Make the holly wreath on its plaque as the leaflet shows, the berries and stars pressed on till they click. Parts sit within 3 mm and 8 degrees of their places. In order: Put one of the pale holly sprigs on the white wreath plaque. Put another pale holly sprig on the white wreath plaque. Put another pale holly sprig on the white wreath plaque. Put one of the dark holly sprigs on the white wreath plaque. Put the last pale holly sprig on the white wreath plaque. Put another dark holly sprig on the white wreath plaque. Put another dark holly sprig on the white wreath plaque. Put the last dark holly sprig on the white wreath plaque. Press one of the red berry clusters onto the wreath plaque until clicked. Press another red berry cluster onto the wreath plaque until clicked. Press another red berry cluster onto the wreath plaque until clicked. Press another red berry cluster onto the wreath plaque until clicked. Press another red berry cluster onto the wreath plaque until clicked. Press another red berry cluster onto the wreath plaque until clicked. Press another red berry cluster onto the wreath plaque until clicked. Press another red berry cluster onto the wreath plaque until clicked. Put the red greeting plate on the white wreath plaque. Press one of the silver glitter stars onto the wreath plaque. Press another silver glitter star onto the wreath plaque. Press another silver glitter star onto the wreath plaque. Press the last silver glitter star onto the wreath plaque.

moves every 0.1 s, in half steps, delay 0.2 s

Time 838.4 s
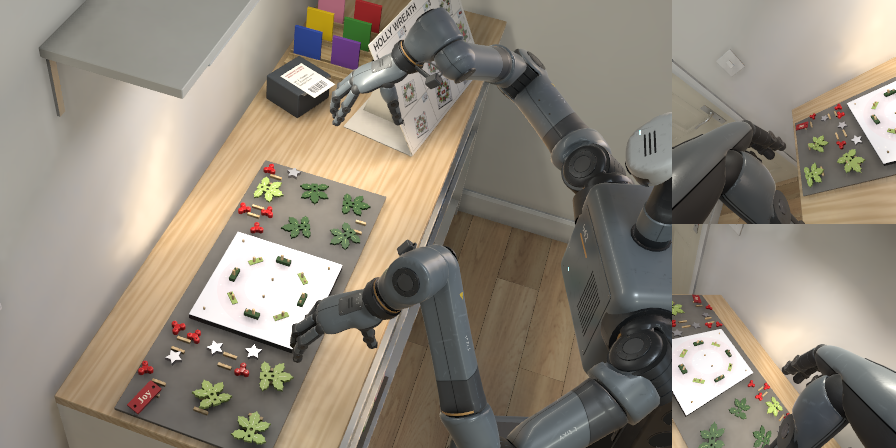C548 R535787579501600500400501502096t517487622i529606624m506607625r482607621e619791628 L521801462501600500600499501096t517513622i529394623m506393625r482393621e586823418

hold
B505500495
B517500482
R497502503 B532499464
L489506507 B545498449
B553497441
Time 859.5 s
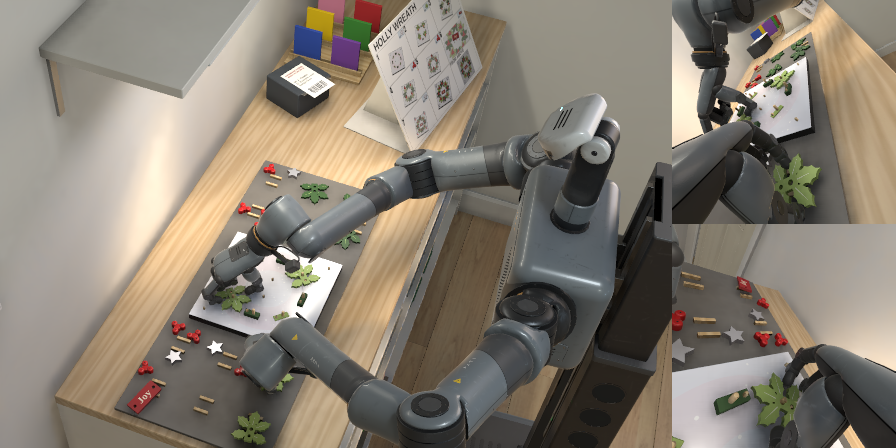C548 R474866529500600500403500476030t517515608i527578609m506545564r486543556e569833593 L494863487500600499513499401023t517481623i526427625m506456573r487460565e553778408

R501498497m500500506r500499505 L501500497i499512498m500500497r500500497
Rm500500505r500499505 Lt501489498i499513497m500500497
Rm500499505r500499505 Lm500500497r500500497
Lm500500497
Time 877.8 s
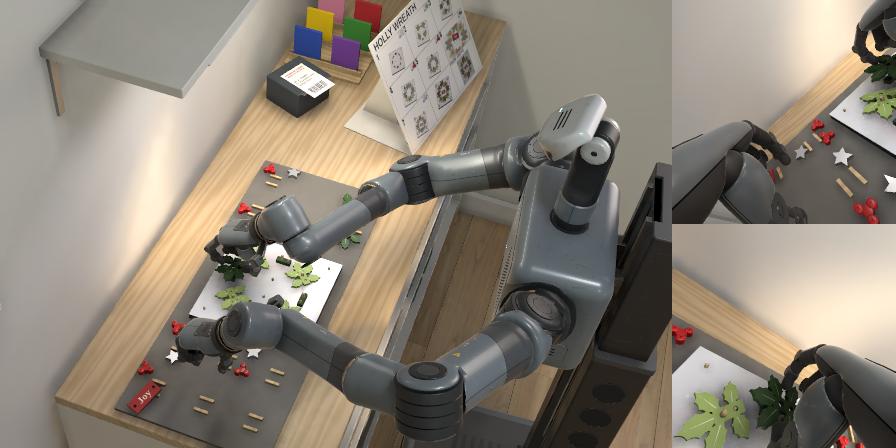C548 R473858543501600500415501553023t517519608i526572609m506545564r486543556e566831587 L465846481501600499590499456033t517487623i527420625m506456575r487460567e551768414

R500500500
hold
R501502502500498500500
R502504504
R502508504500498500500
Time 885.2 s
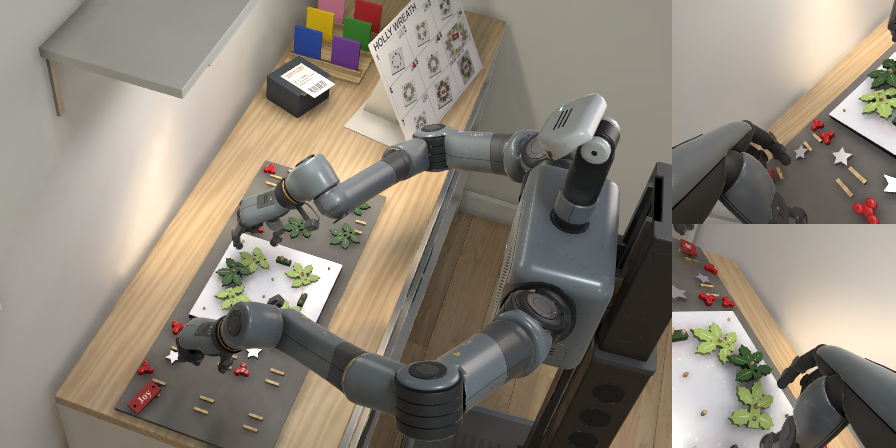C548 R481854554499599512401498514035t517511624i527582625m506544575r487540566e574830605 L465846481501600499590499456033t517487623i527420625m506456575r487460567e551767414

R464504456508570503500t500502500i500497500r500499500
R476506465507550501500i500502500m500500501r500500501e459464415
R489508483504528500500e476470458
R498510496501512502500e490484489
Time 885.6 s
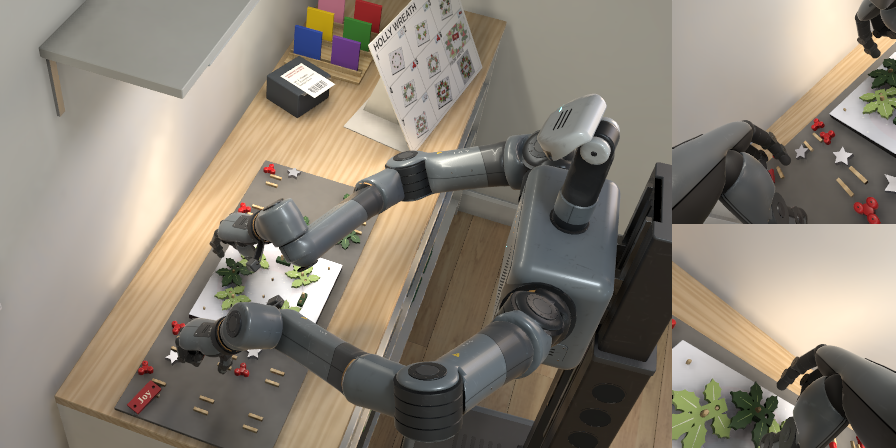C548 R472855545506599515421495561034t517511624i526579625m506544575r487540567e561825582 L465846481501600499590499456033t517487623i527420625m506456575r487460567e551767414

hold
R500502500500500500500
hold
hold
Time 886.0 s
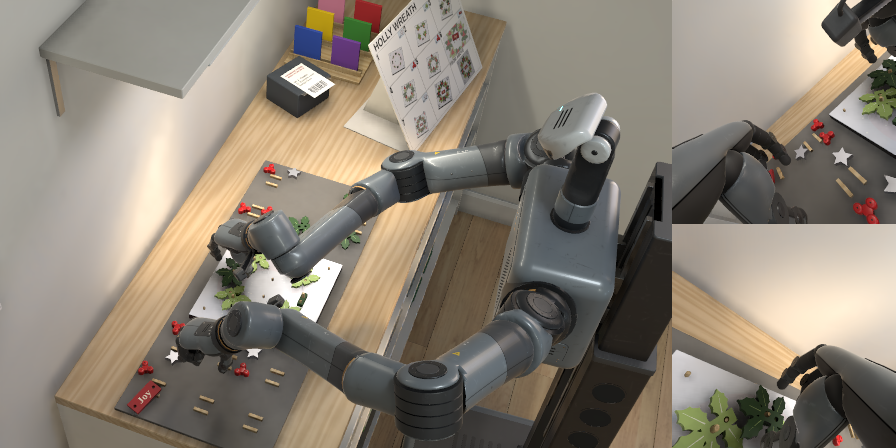C548 R472857545506599516425494566034t517512624i527581625m506544575r487540567e560823580 L465846481501600499590499456033t517487623i527420625m506456575r487460567e551767414

hold
hold
R504502498
R504506495e498494505
R504508494e496490506
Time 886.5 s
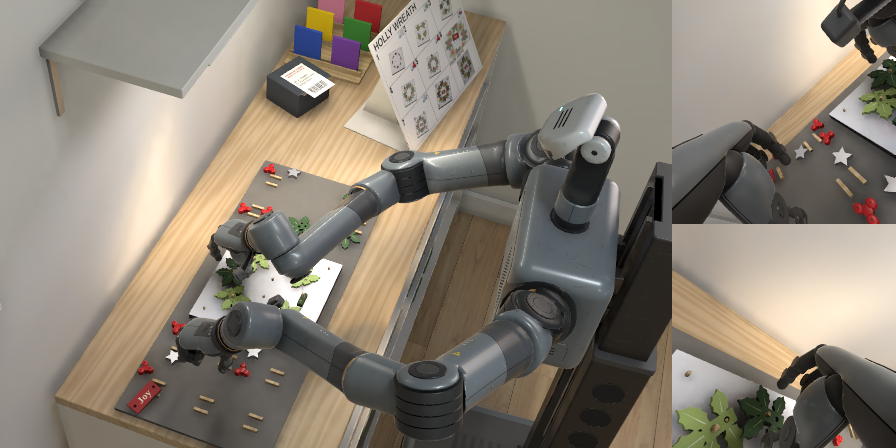C548 R472857545506599516425494566034t517512624i527581625m506544575r487540567e560823580 L465846481501600499590499456033t517487623i527420625m506456575r487460567e551767414

R501508497502500499500e497492504
R502510499e499496503
R502510499
R500508500
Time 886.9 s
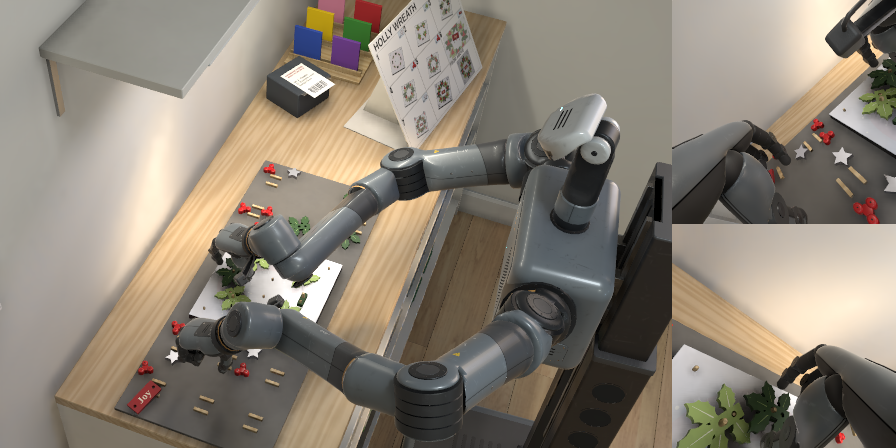C548 R472859544507598517425494565034t517512624i527581625m506544575r487540567e559821581 L465846481501600499590499456033t517487623i527420625m506456575r487460567e551768414

R499506503
hold
R500500500
hold
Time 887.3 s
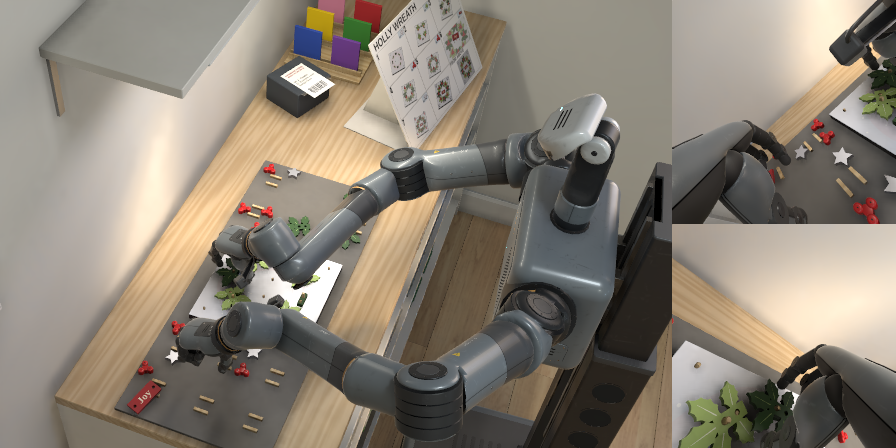C548 R472860544507598516425494565034t517512624i527581625m506544575r487540567e560822581 L465846481501600499590499456033t517487623i527420625m506456575r487460567e551767414

hold
Rt500502500i500497500
Rt500504500i500495500
Rt500504500
Rt500504500i500494500
Rt500504500i500494500
Rt500504500i500494500
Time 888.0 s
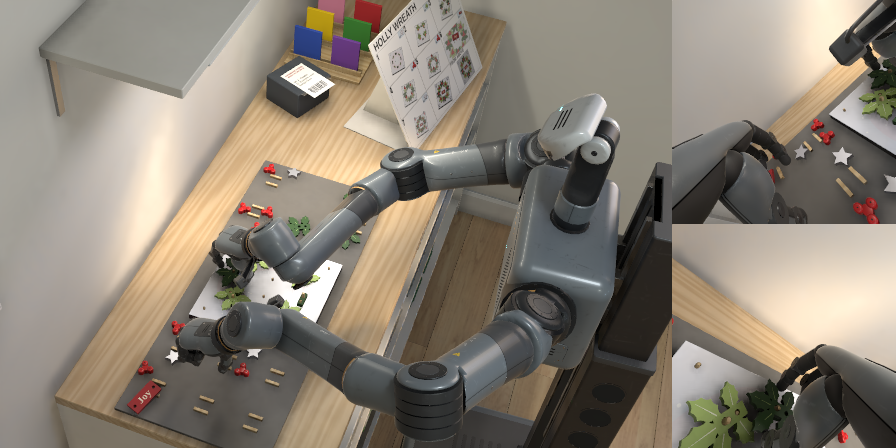C548 R472860544507598516425494565028t517515624i526576625m506544575r487540567e560822581 L465846481501600499590499456033t517487623i527420625m506456575r487460567e551767414

Rt500502499i500497499
Rt501506499i500494498m500500498r500500498
Ri500494498m500500497r500500497
Rt501505499i500495499
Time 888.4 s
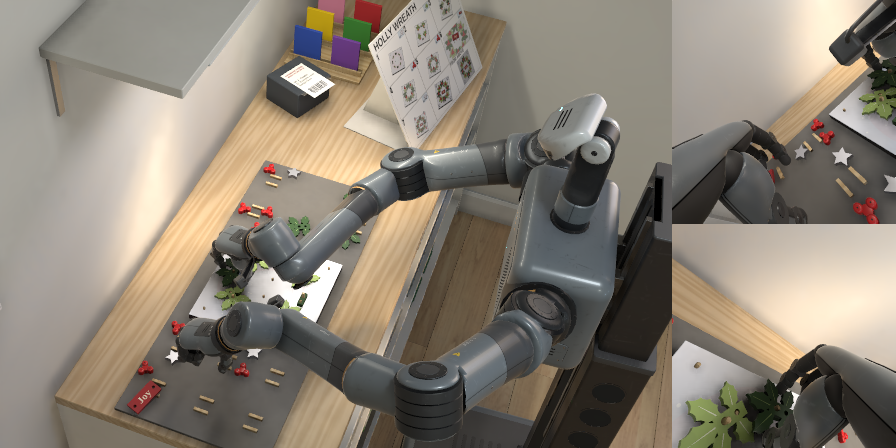C548 R472860544507598516425494565025t517516624i526573625m506544575r487540567e560822581 L465846481501600499590499456033t517487623i527420625m506456575r487460567e551767414

Rt501505500m500500497r500500497
Rm500500497r500500497
Ri500495500m500500497
Rt501505499m500500497r500500497
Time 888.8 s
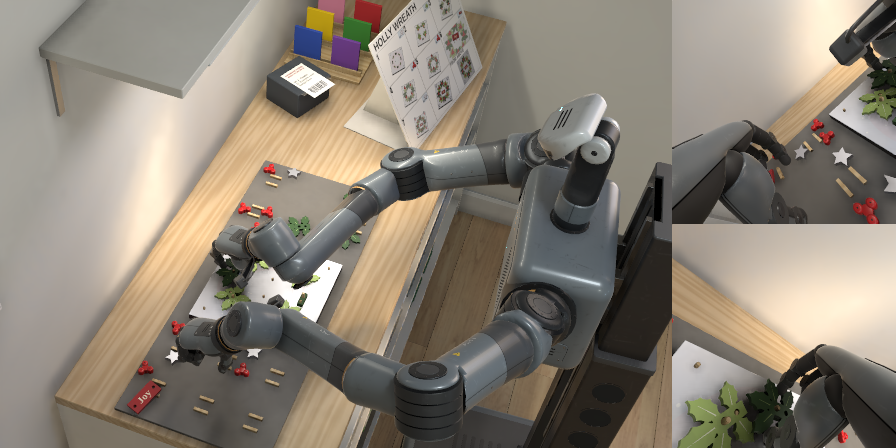C548 R472860544507598516425494565023t517518623i526571624m506544572r487540563e560822581 L465846481501600499590499456033t517487623i527420625m506456575r487460567e551767414

R501500497
Rt501506499i500493499m500500497r500501498
Rt501507499
Rt501508499i499491498r500501499
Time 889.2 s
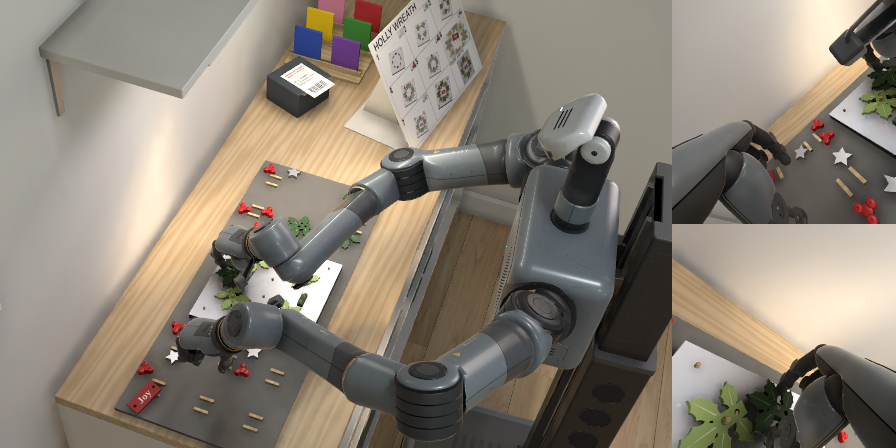C548 R472860544507598516425494565023t516518623i526571625m506544569r487540560e560822581 L465846481501600499590499456033t517487623i527420625m506456575r487460567e551767414

Rt502509499i499490498m500501498r500501498
R500496500498498501500t502511499i499488497m500501498
R500488500495492503500t503512499i499487497m500501498r500501498
R498482501487484505500m500500498
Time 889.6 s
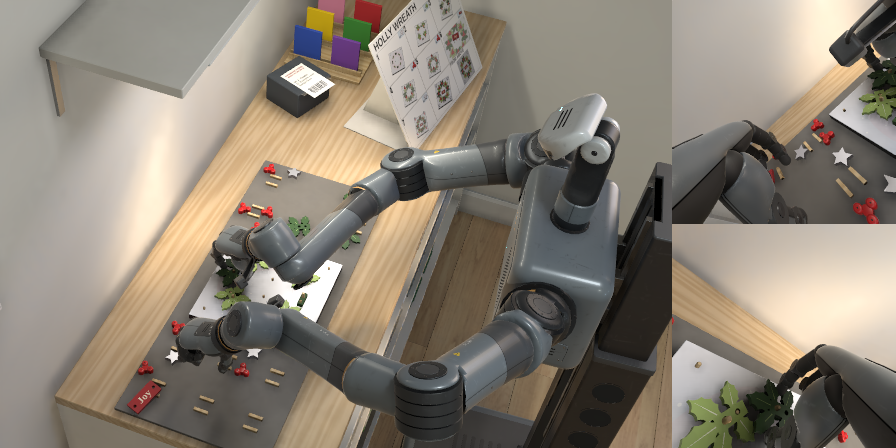C548 R472860544507598516425494565022t516519623i526571625m506544566r487542558e560822581 L465846481501600499590499456033t517487623i527420625m506456575r487460567e551767414

R501480502478474505500t503511498i499489497
R502486504478474505500t503510499i499490498
R501494506484482504500t502509499i499491498r500500499
R502498504492490502500t502507499i499493499
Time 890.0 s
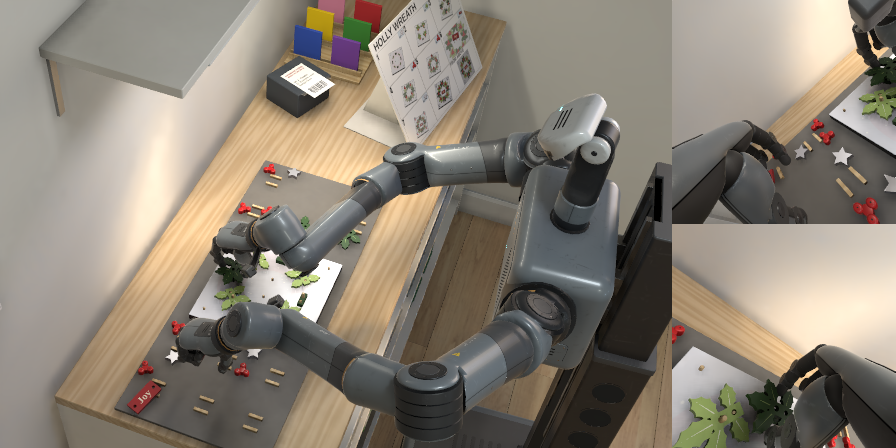C548 R472857543503600507417498556022t516519624i526570625m506545564r486543557e562823588 L465846481501600499590499456033t517487623i527420625m506456575r487460567e551767414

Rt502506499i500494499m500500501r500500501
R500500500m500500502
R498500501500500500500t501506499r500499502
Rm500500502
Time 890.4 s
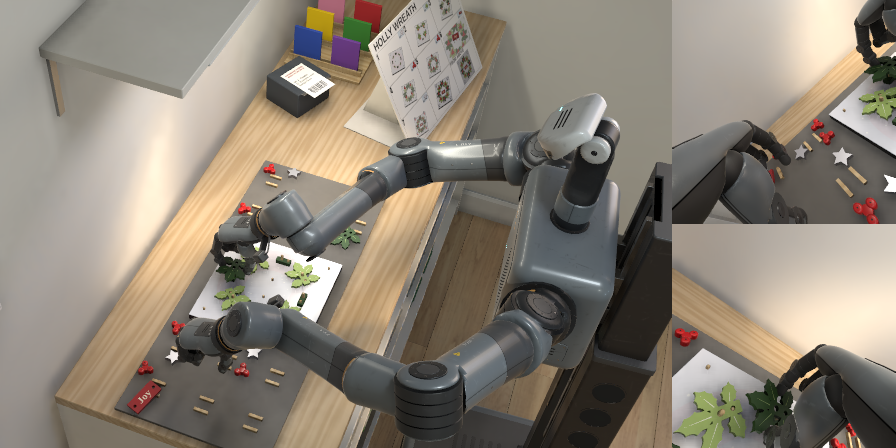C548 R473856543500600500413500548023t517518624i526571625m506545563r486543556e564825593 L465846481501600499590499456033t517487623i527420625m506456575r487460567e551767414

R499500503
R500502504502504499500
R498504505
R498506501
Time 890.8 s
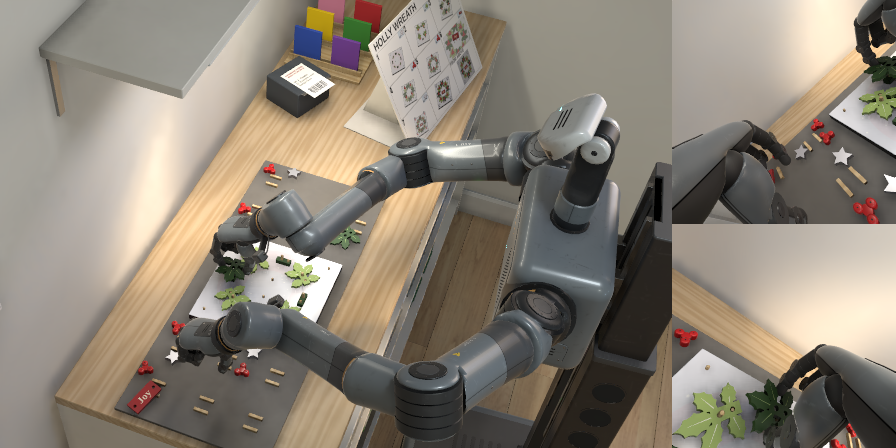C548 R472856543500600500412500548023t517518624i526571625m506545566r487542558e564825593 L465846481501600499590499456033t517487623i527420625m506456575r487460567e551767414

R499506498
R502508499
R502508499
R502508499
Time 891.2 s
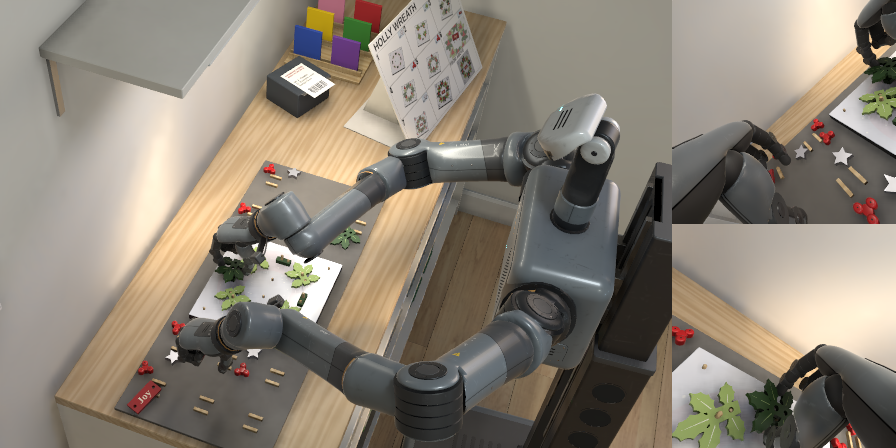C548 R472858544501600501413500550023t517518623i526571625m506545566r487542558e564825592 L465846481501600499590499456033t517487623i527420625m506456575r487460567e551767414

R500508500
R501508502
R501508502
R500510500
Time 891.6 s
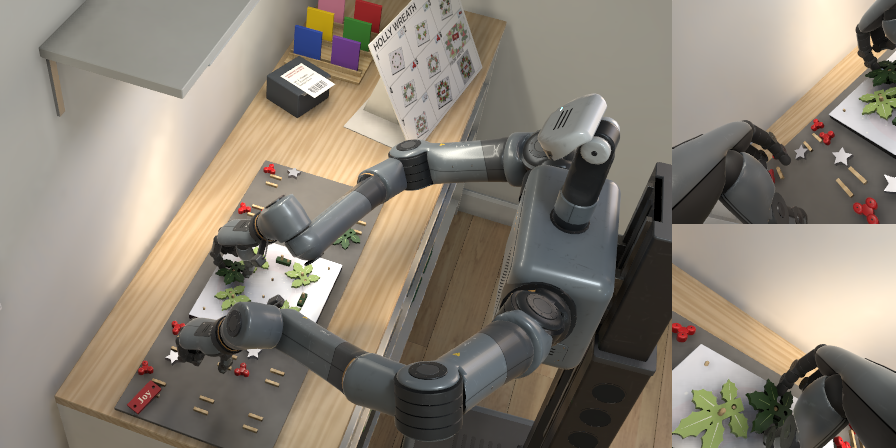C548 R472859544501600501413500550023t517518623i526571625m506545566r487542558e565826592 L465846481501600499590499456033t517487623i527420625m506456575r487460567e551767414

hold
R500504500
hold
hold
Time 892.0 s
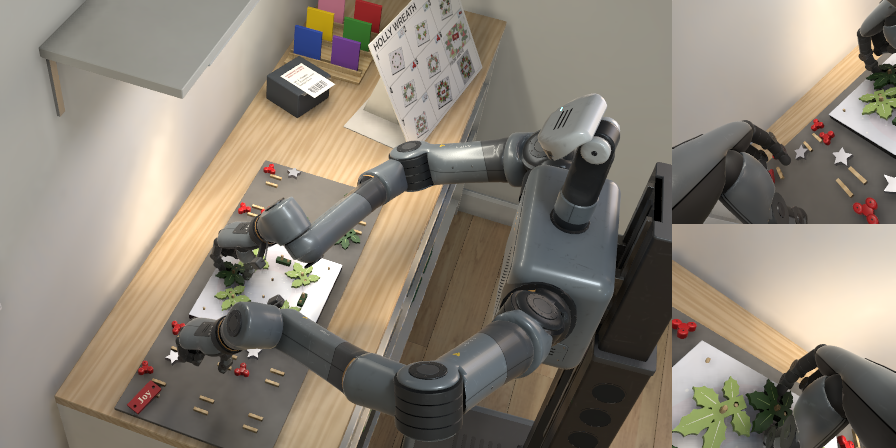C548 R472861544501600501413500550023t517518623i526571625m506545566r487542558e565827592 L465846481501600499590499456033t517487623i527420625m506456575r487460567e551767414

hold
hold
hold
R501500502
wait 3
Rt501503500i500497500
Rt500499500i500499500
Ri500501500
Rt500498500i500502500
Rt500498500i500503500
Rt500497500i500503500
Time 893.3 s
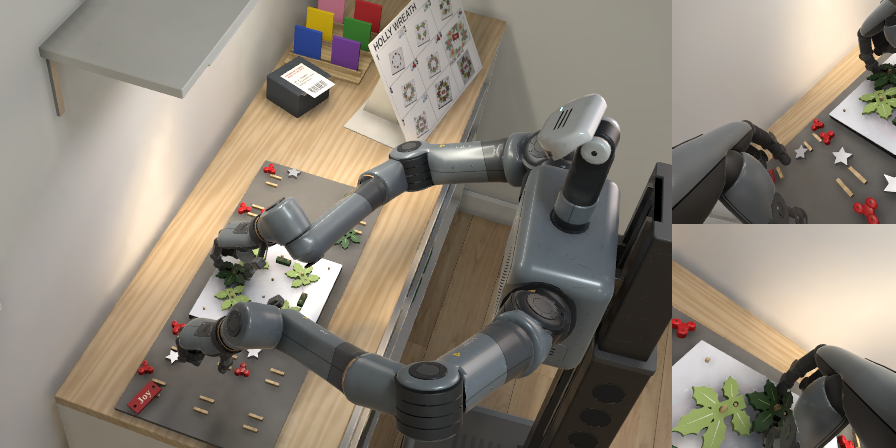C548 R472861544501600501413500550026t517516624i526572625m506545566r487542558e565827592 L465846481501600499590499456033t517487623i527420625m506456575r487460567e551767414

Rt500493500i501509499m500499503r500499503
R500500500t500494500i501507499m500500505r500499505
Rt500498500m500500506r500499506
Rt500502500i500501500m500500505r500500505
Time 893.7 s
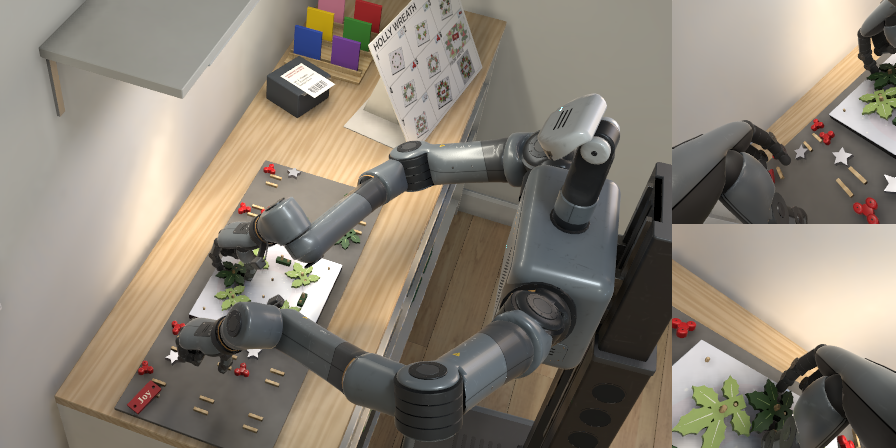C548 R472861544501600501413500550033t517512624i526578625m506544568r487541560e565827592 L465846481501600499590499456033t517487623i527420625m506456575r487460567e551767414

R500496500m500500504
R500492500r500500502
R500482500i500499500
R500470500
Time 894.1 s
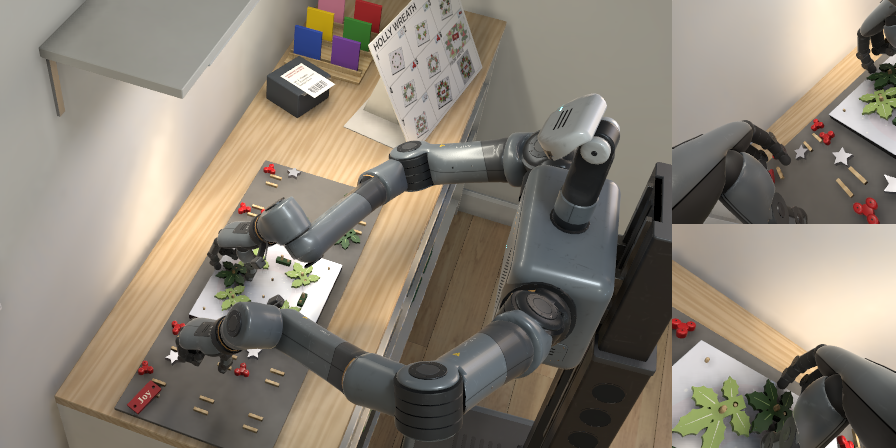C548 R472861544501600501413500550034t517512624i527581625m506544574r487541566e565827592 L465846481501600499590499456033t517487623i527420625m506456575r487460567e551767414

R500466500
R500470500
R502480499
hold
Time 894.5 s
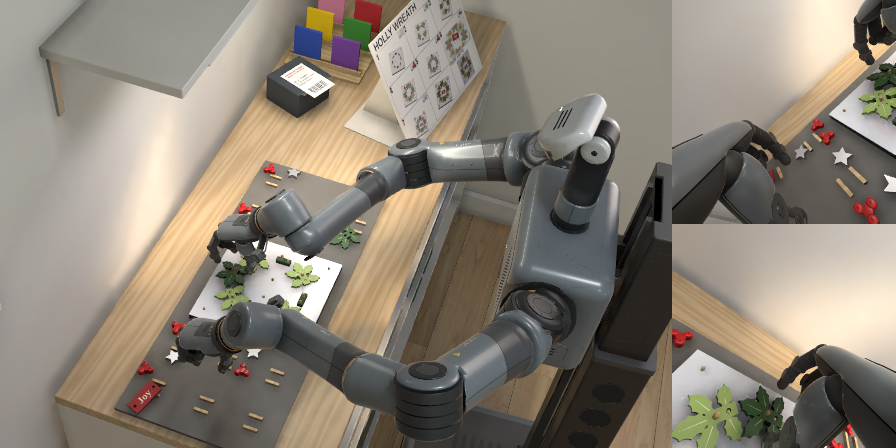C548 R472854544501600501413500550033t517512624i527580625m506544574r487540566e564824592 L465846481501600499590499456033t517487623i527420625m506456575r487460567e551767414

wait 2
Rt500499500i500501500
Rt500494501i501508502
Rt500485500i502517501
Rt500479499i502520499
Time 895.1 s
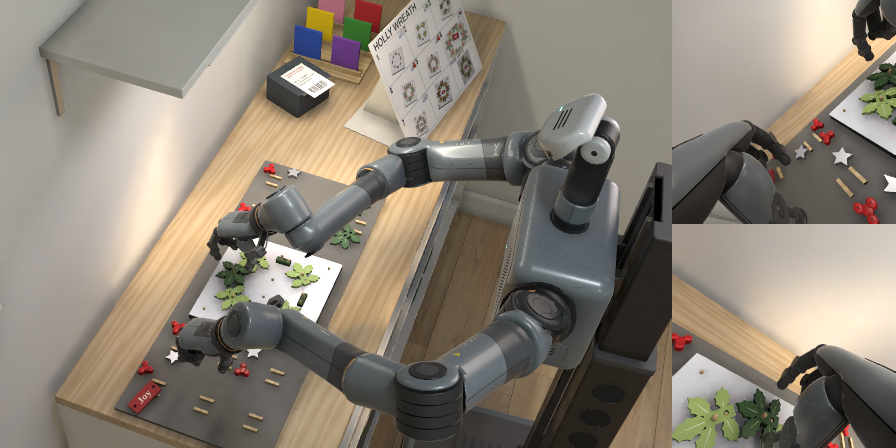C548 R472853544501600501413500550034t517512624i527580625m506544574r487540566e564824592 L465846481501600499590499456033t517487623i527420625m506456575r487460567e551767414

Rt500481497i501517497
Rt500488498
hold
hold
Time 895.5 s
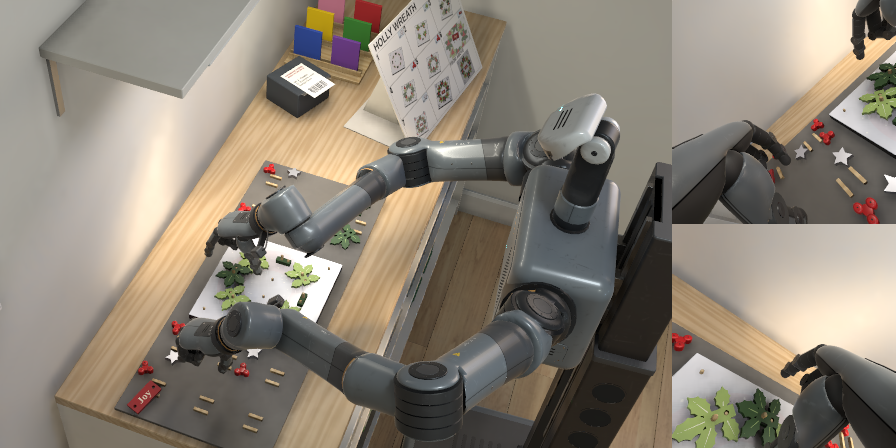C548 R472853544501600501413500550068t517489622i529604624m506544574r487540566e564824592 L465846481501600499590499456033t517487623i527420625m506456575r487460567e551767414

hold
R504500507503492501500t500505501i499490501
R510500515501482502500t500510502i498484501e512498532
R525500532500458500500t500512501i498485498
R538502548499432498500t500513498i499487491
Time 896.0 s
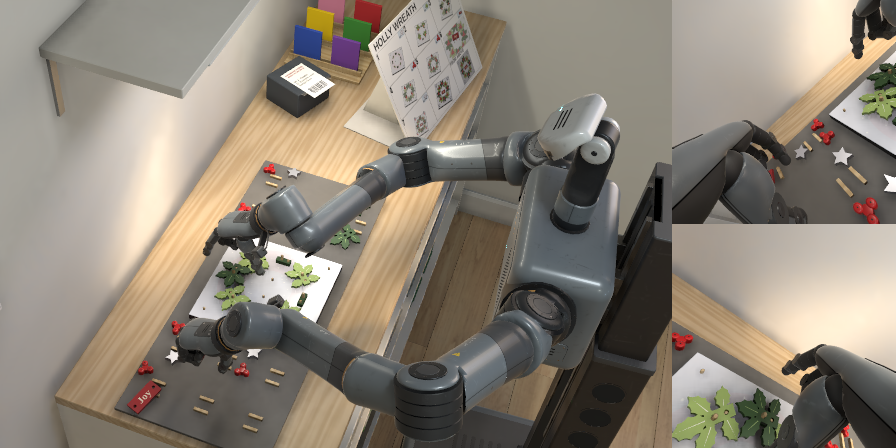C548 R473853545500600502411500546065t517490623i528600625m506544574r487540566e565824596 L465846481501600499590499456033t517487623i527420625m506456575r487460567e551767414

R548502559499416498500t500511493i499488485
R551502561497408499500t501512487i500494490
R552502561497404499500t501510486i500497493
R551500564499402498500t500504499i500499500
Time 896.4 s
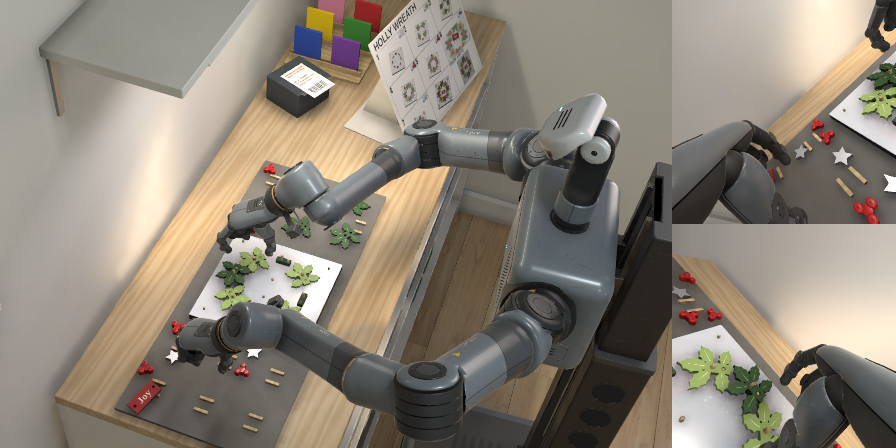C548 R481854553500600502400500505042t517505622i527582616m506544574r487540566e575825611 L465846481501600499590499456033t517487623i527420625m506456575r487460567e551767414

R552498563499402498500t500503502i500494497m500499498r500500498
R553500560497404499500t500501498i500499500m500499500r500500501
R554514562497404499500t500503496i500498499r500499500
R552528563499408498500t499500496i500502500r500500501
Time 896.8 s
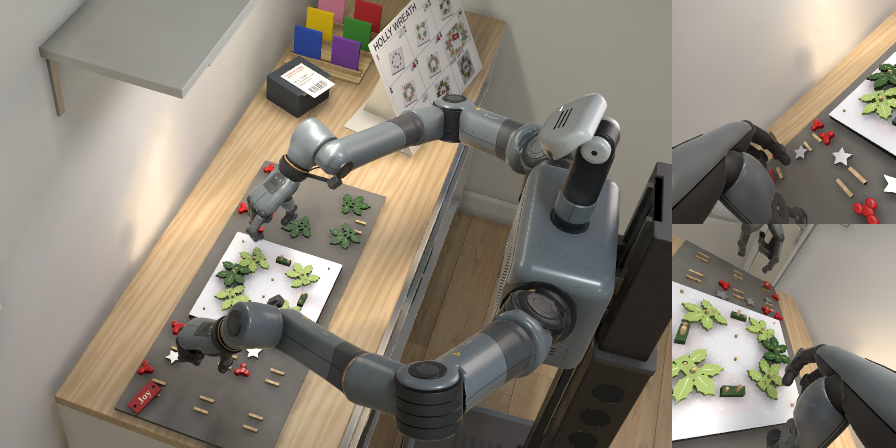C548 R494854566500600502422501437032t517513614i527578611m506544574r487540566e589820626 L465846481501600499590499456033t517487623i527420625m506456575r487460567e551767414

R542542551498424496500t499500497
R527550536498444496500
R514546520499468498500
R506534508
